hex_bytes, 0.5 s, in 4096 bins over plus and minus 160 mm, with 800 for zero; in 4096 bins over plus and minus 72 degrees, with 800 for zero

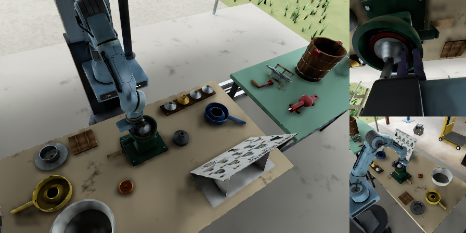R -103 792 506, 0 100 0, -82 0 -57, 10. Base. Camera 973, 7 80 59, 100 -9 0

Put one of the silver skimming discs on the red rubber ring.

7F6808634800800800DBA800800800
